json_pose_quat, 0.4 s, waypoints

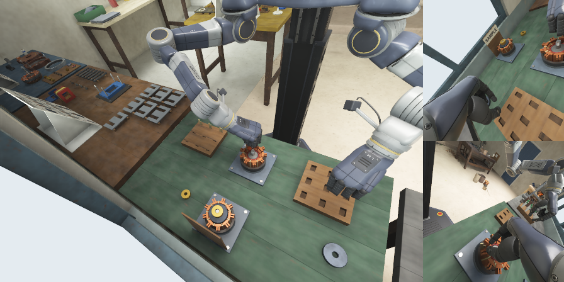R 396 -16 889, -3 9 -100, -36 93 9, 0, tips 16 37 125, 16 57 126, 7 45 65, -10 42 57, -22 42 52. L 462 254 932, 0 0 -100, -91 43 0, 5, tips 15 -33 124, 16 -61 125, 7 -44 74, -10 -40 66, -22 -39 60. Base. Camera 780 165 1441, -46 -45 -77, -53 83 -17
{"right": {"position": [0.396, -0.016, 0.889], "rotation": [0.008, 0.184, -0.982, -0.046], "gripper": 0.000, "thumb": [0.016, 0.037, 0.125], "index": [0.016, 0.057, 0.126], "middle": [0.007, 0.045, 0.065], "ring": [-0.010, 0.042, 0.057], "little": [-0.022, 0.042, 0.052]}, "left": {"position": [0.462, 0.254, 0.932], "rotation": [0.002, 0.536, -0.844, -0.001], "gripper": 0.005, "thumb": [0.015, -0.033, 0.124], "index": [0.016, -0.061, 0.125], "middle": [0.007, -0.044, 0.074], "ring": [-0.010, -0.040, 0.066], "little": [-0.022, -0.039, 0.060]}, "base": [0.000, 0.000, 0.000]}

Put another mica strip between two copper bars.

{"right": {"position": [0.396, -0.015, 0.889], "gripper": 0.005, "thumb": [0.015, 0.032, 0.125], "index": [0.015, 0.062, 0.125], "middle": [0.007, 0.043, 0.070], "ring": [-0.010, 0.040, 0.064], "little": [-0.021, 0.039, 0.058]}, "left": {"gripper": 0.004, "thumb": [0.016, -0.033, 0.124], "little": [-0.021, -0.039, 0.060]}}
